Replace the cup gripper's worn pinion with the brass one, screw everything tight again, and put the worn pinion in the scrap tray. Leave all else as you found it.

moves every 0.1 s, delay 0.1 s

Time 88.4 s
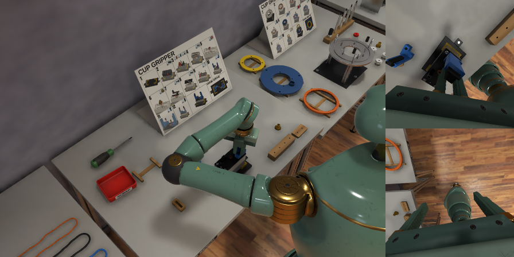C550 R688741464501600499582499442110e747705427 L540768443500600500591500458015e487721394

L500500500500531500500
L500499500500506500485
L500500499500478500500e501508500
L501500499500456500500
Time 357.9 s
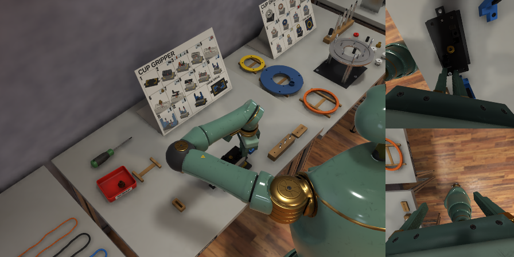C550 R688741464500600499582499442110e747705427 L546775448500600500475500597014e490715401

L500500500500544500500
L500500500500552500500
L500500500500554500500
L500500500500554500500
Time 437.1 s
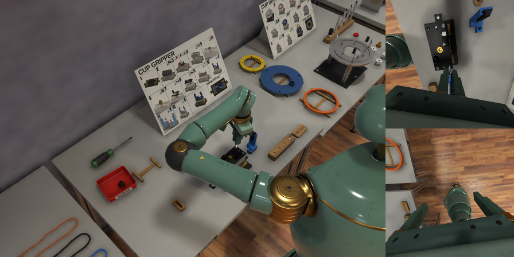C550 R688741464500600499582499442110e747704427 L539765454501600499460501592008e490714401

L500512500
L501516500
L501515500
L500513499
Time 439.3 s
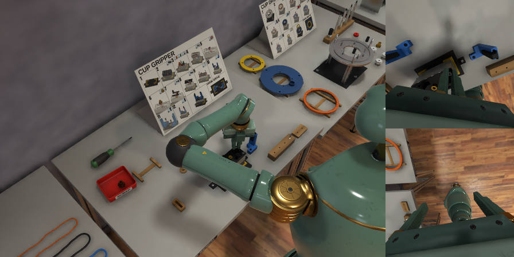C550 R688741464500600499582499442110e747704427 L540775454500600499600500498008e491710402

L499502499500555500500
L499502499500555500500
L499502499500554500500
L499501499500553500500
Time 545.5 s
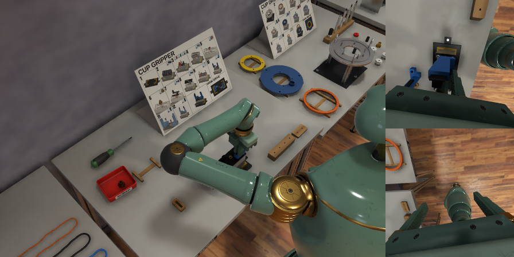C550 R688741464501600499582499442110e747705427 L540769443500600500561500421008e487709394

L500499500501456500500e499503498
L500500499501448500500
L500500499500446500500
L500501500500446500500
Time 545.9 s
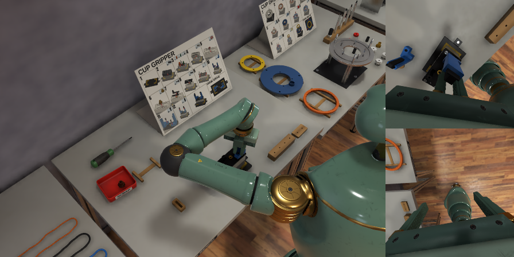C550 R688741464500600499582499442110e747704427 L540768443500600500597500474015e487710394

L500501501500450500500
L500500500500469500500
hold
L500500499500499500500
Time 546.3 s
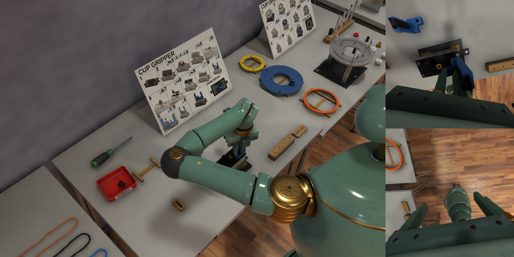C550 R688741464500600499582499442110e747704427 L541769443500600500595500532015e487714394

hold
hold
hold
L500499500500523500485
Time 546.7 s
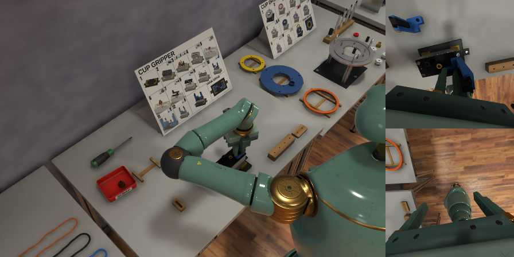C550 R688741464500600499582499442110e747704427 L540769443500600500595500532015e487714394

L500499500500546500500
L500500499500554500500
L500500499500554500500
L500501500500554500500
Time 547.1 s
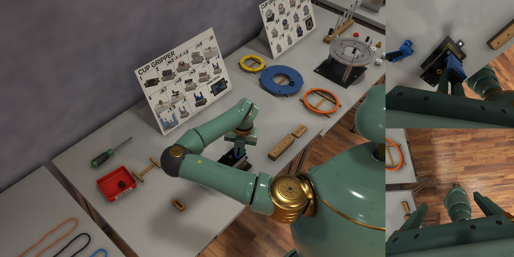C550 R688741464500600499582499442110e747704427 L540768443500600500594500467008e487711394

L500501500500550500500
L500500500500531500500
L499499500500506500514
L499499500500478500507e500499500
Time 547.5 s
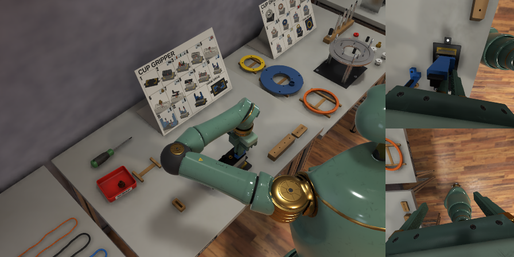C550 R688741464500600499582499442110e747704427 L540768443500600500561500421008e487709394

L500499499500456500500
L501500499500447500500
L500501500500446500500
L500501500500447500500
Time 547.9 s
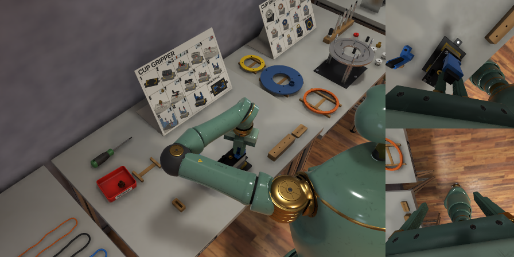C550 R688741464500600499582499442110e747705427 L540768443500600500597500475015e487710394

L500500500500451500500
L500500499500469500500
L500500500500493500485
L500500500500521500500
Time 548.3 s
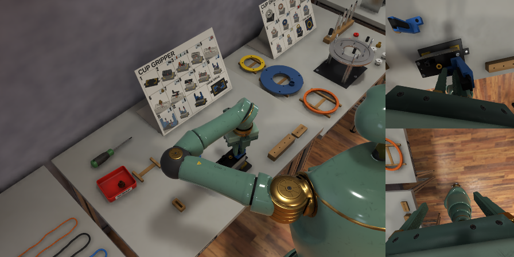C550 R688741464500600499582499442110e747705427 L540769443500600500595500531015e487714394

L500500500500544500500
L500500499501553501500
L500500499501553500500
L500500499500554500500
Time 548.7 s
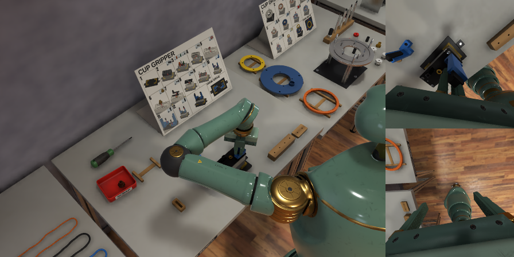C550 R688741464500600499582499442110e747705427 L540769443500600500594500467008e487712394

L499500499500550500500
L500499499500531500500
L500498499500507500514
L500498500500478500507e500497500
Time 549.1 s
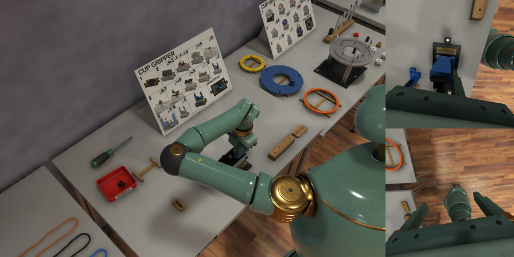C550 R688741464501600499582499442110e747705427 L540769443500600500561500421008e487709394

L500499500500456500500
L500499500500448500500
L500500500500446500500
L500501500500446500500
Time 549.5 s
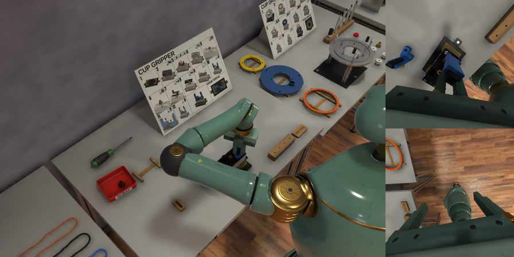C550 R688741464500600499582499442110e747705427 L540768443500600500597500474015e487710394

L500501500500450500500
L500500499500469500500
L500500499500493500485
L500500500500522500500
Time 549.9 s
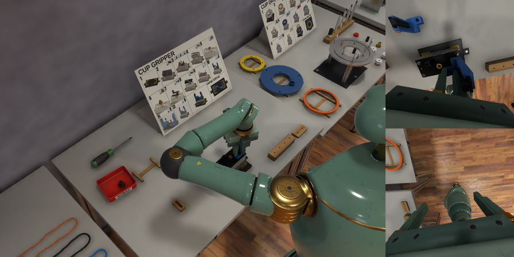C550 R688741464500600499582499442110e747705427 L540769443500600500595500532014e487713394

L500500500500544501500
L500500500500552501500
L500500499500555500500
L500500499500555500500
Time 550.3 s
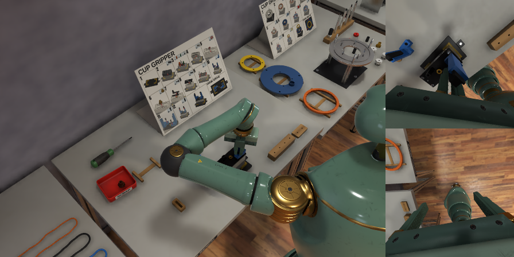C550 R688741464500600499582499442110e747705427 L540769443500600500595500468008e487711394

L500499500500550500500
L500499500500530500500
L500498500500507500515
L499498500500479500507
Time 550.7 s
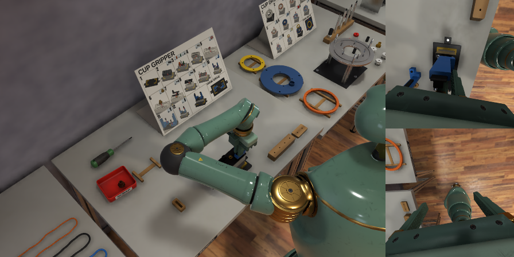C550 R688741464500600499582499442110e747705427 L540769443500600500561500421008e487709394

L499499500500456500500
L500501499500447500500
L500501499500446500500e500505500
L500500500500446500500
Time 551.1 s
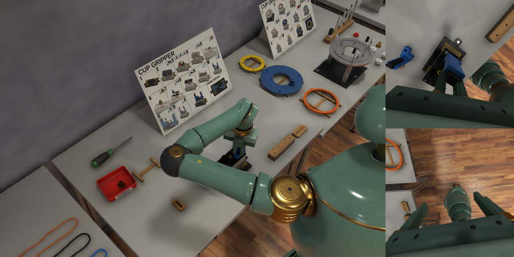C550 R688741464501600499582499442110e747705427 L540768443500600500597500474015e487711394

L500500500500450500500
L500500499500469500500
L500500499500490500500
hold
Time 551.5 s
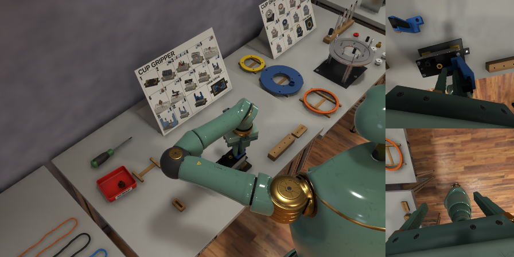C550 R688741464500600499582499442110e747705427 L540769443500600500595500532015e487713394

hold
L501500500500523501485
L501500500500546501500
L500499499500554500500
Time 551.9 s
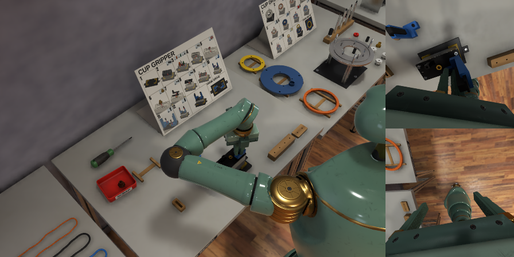C550 R688741464501600499582499442110e747705427 L540769443499600500600501508008e487713394

L500499499500554499500
L500500499500554500500
L500499500500550500500
L500499500500530500500
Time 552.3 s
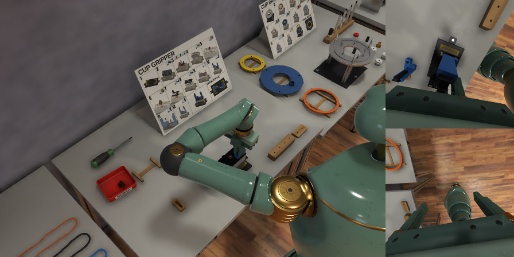C550 R688741464501600499582499442110e747705427 L540769442500600500574500432008e487710394

L500498500500506500514
L500498500500479500507
L500499500500457500500
L500500499500447500500e500505500
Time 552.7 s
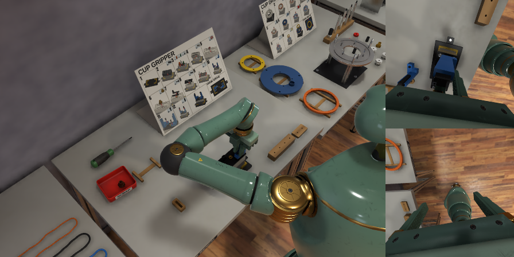C550 R688741464500600499582499442110e747705427 L540768443500600500578500437015e487709394

L500500499500446500500
L500501499500446500500
L500501500500450500500
L500500500500469500500
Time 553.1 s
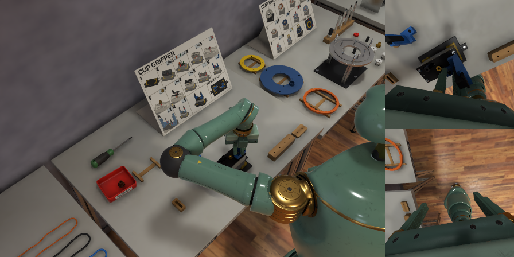C550 R688741464500600499582499442110e747705427 L540769443500600500599500515015e487712394

L500500500500494501485
L500500500501522501500
L501499500500544500500
L500499500500552500500
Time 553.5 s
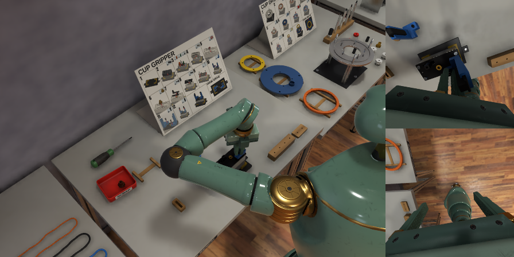C550 R688741464500600499582499442110e747705427 L540769443500600500600500508008e487713394

L500499500500554500500
L500499499500554500500
L500499500500551500500
L500499500500532500500
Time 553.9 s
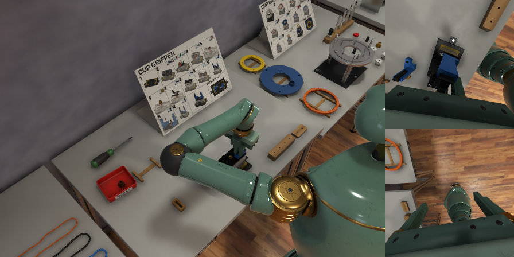C550 R688741464500600499582499442110e747705427 L540769443500600500574500433008e487710394

L500498500500506500515
L500498500500478500507e500500500
L499498500500456500500
L500499500501448500500
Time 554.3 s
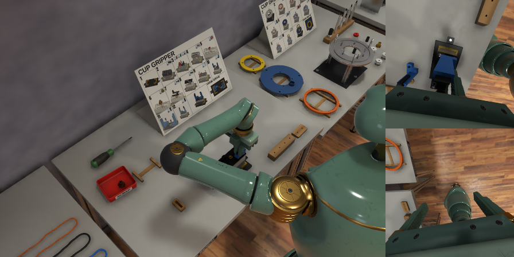C550 R688741464501600499582499442110e747705427 L540769443500600500578500437008e487709394

L500499500501446500500
L500500499500446500500
L500501499499451500500
L500501499500469500500
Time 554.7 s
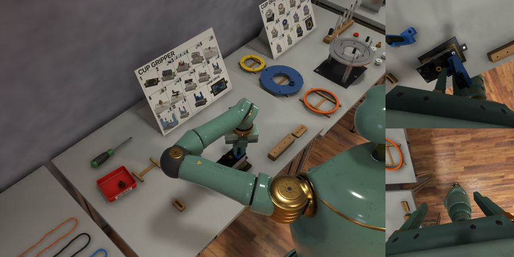C550 R688741464500600499582499442110e747705427 L540768443500600500599500514015e487712394

L500500500500493500485
L500500499500522500500
L500500499500544500500e501490501
L500499500500552501500
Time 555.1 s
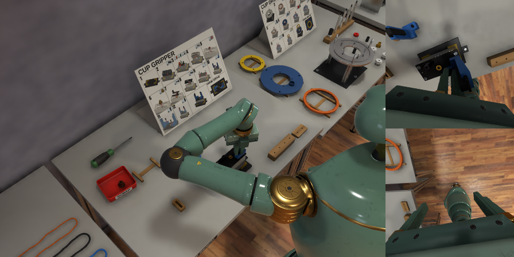C550 R688741464500600499582499442110e747705427 L540769443500600500600500508008e487713394

L500499500500554500500
L500499499500554500500
L499499499500551500500
L500499500500531500500
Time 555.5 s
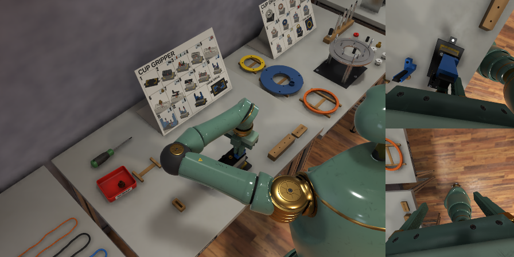C550 R688741464501600499582499442110e747705427 L540769443500600500573500432008e487709394

L500498501501506500514
L500498500501478500507
L500498500500456500500
L500500499500448500500
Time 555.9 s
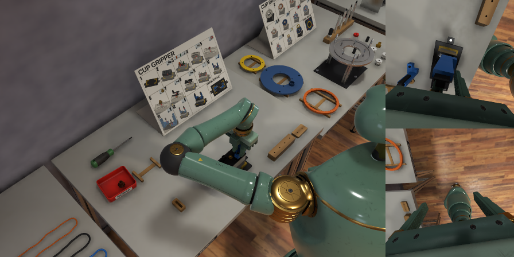C550 R688741464500600499582499442110e747705427 L540768443500600500578500438015e487709394

L500501499500447500500
L500501499500447500500
L500501500500449500500e500505500
L500500500500469500500
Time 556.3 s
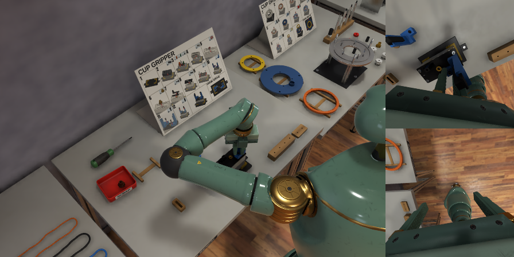C550 R688741464500600499582499442110e747705427 L540769443500600500599500514015e487713394

L501499500500490500500
hold
L500500500500500500500
hold
hold
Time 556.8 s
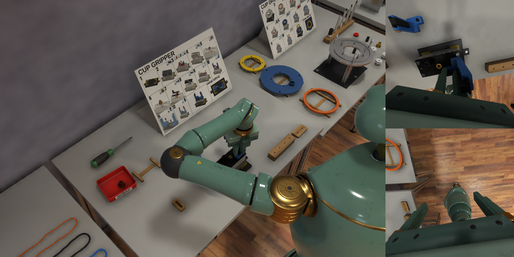C550 R688741464500600499582499442110e747705427 L541769443500600500595500532015e487713394

L500499499500523500485
L500499499500546500500
L500500499500554500500
L501500500500554500500
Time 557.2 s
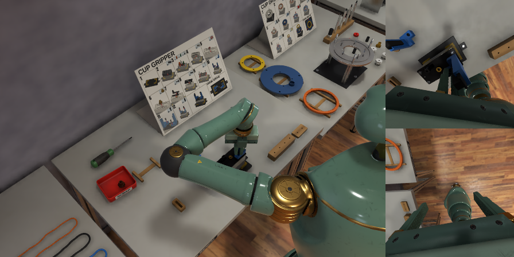C550 R688741464500600499582499442110e747705427 L540769443500600500599500488008e487712394

L500500500500554500500
L500500500500550500500
L500499500500530500500
L500498500500507500514
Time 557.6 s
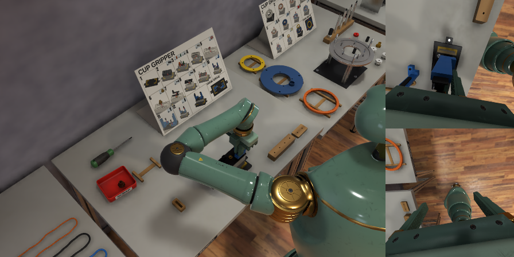C550 R688741464500600499582499442110e747705427 L540769443500600500564500423008e487709394

L500498499500479500507
L500499499501456500500
L500501499500447500500
L500501500500447500500e501505502
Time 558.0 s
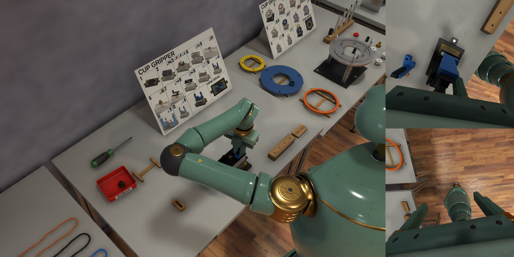C550 R688741464500600499582499442110e747705427 L540768443500600500589500455015e487710394

L500500500500447500500
L500500500500449500500
L500500499500469500500
L500500499500494500486
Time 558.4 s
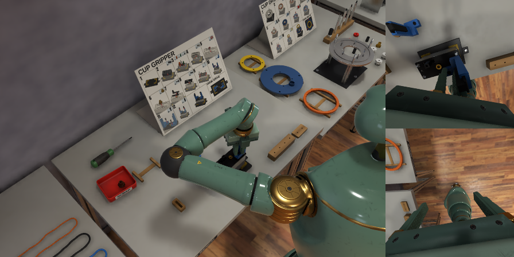C550 R688741464500600499582499442110e747705427 L541769443500600500596500529015e487713394

L500500500500522500500
L500500500500544500500
L500500500500553500500
L500500500500554500500
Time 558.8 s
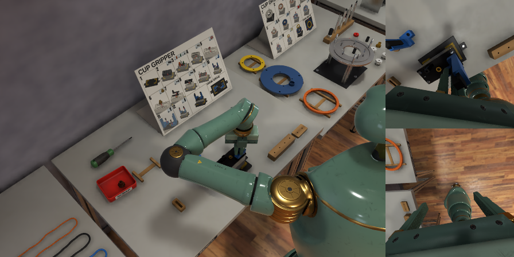C550 R688741464500600499582499442110e747705427 L540769443500600500599500488008e487712394

L500500500500554500500
L500500500500550500500
L500499500501531500500
L500499500500507500514
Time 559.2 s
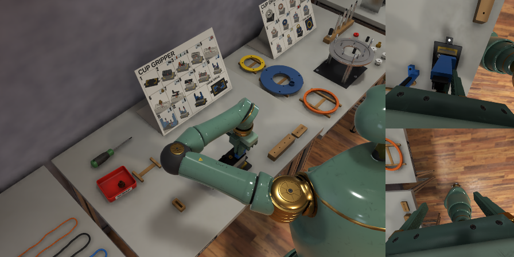C550 R688741464500600499582499442110e747705427 L540769443500600500563500423008e487709394

L500498500500479500507
L500499499500456500500e501502501
L500500499500447500500
L500500500500446500500
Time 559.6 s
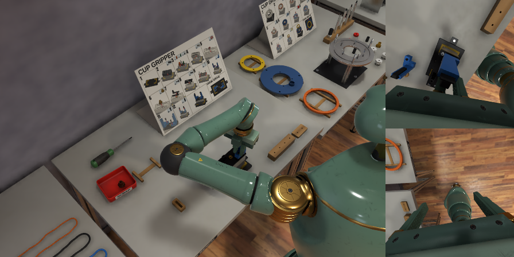C550 R688741464500600499582499442110e747705427 L540768443500600500589500455015e487709394

L500501500500446500500
L500501499500450500500
L500500499500470500500
L500500500500489500500
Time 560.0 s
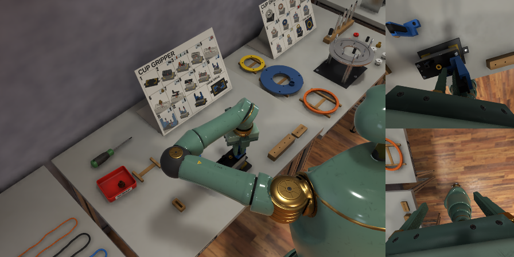C550 R688741464500600499582499442110e747705427 L541769443500600500596500528015e487713394

hold
hold
hold
L500499499
hold
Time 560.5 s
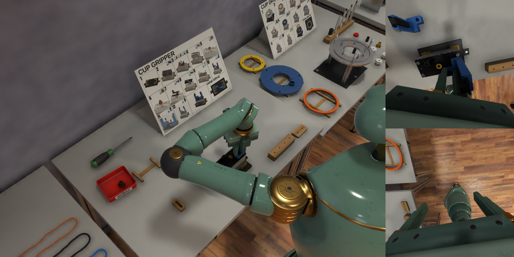C550 R688741464500600499582499442110e747705427 L541769443500600500595500532015e487713394

hold
L500500500500523500485
L500500500500547500500
L500499499500554500500
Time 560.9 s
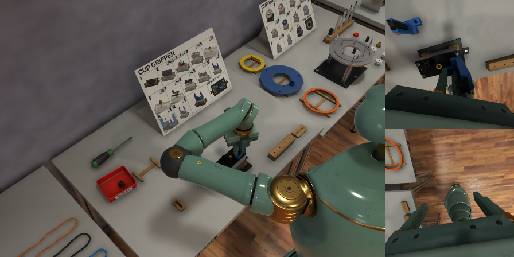C550 R688741464500600499582499442110e747705427 L541769443500600500598500519008e487713394

L500500499500554500500
L500500499500553500500
L500500499500550500500
L500499500500532500500
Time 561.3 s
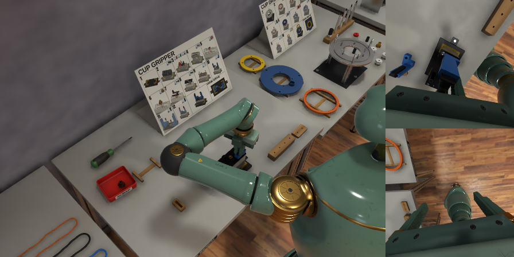C550 R688741464500600499582499442110e747705427 L540769443500600500580500440008e487710394

L500498500500507500514
L500498500501478500508e500499499
L500499499501456500500
L500500499500448500500
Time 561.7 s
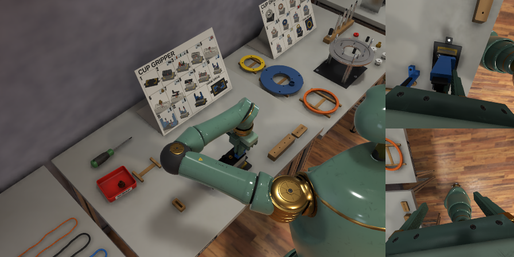C550 R688741464501600499582499442110e747705427 L540768443500600500572500431008e487708394

L500500499499446500500
L500500500500446500500
L500500500500451500500
L500500499500469500500
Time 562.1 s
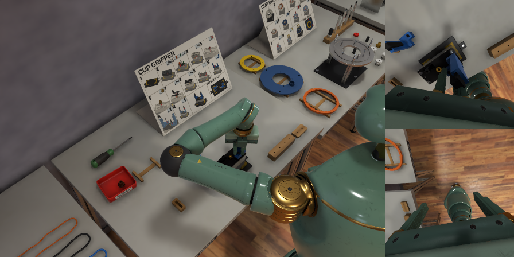C550 R688741464500600499582499442110e747705427 L541768443500600500600500505016e487712394

hold
hold
L500500500500500500500
hold
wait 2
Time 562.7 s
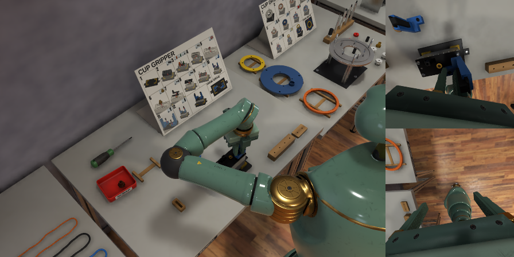C550 R688741464500600499582499442110e747705427 L541769443500600500595500532016e487713394

L501500499500524500485
L500500499500547500500
L500499500500554500500
L500500499500555500500
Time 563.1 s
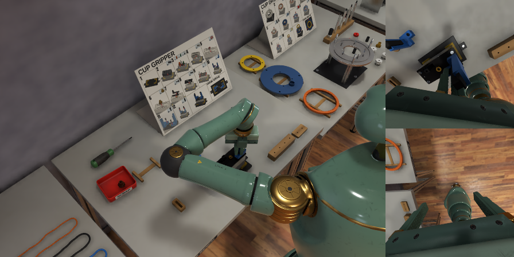C550 R688741464500600499582499442110e747705427 L540769443500600500599500487008e487712394

L500500499500555500500
L500499500500550500500e501489501
L500499500500531500500
L500499500500510500500
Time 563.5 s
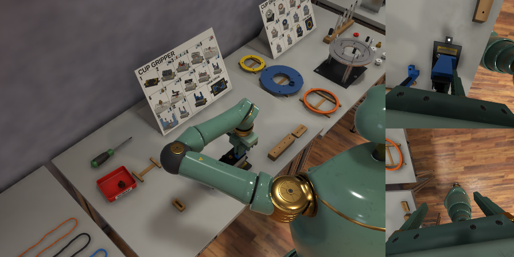C550 R688741464501600499582499442110e747705427 L540769443500600500563500422008e487708394

L500500500500502500500
hold
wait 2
L500500500501500500514
L500500500501500500508
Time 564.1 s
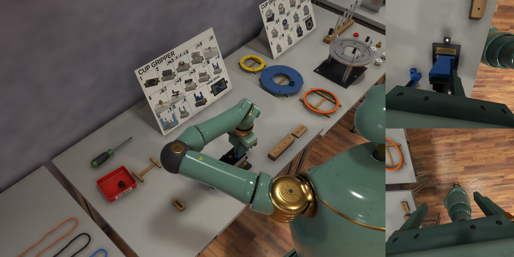C550 R688741464500600499582499442110e747705427 L540769443500600500560500420007e487707394

hold
L500499499
L500498499
L500494499
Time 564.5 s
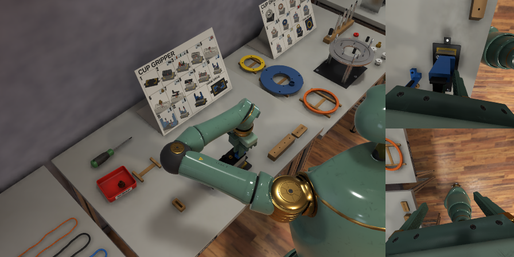C550 R688741464500600499582499442110e747705427 L540768443500600501560501420015e487708394

L500488499
L501477500
L501468500
L500462500
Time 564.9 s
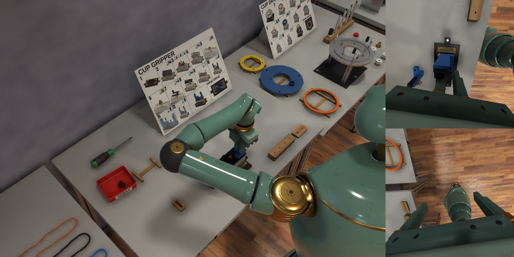C550 R688741464501600499582499442110e747705427 L540761443500600501560501420015e487705394

L497461501
L486468506499499500500
L473477510499497500500
L461488515500496500500
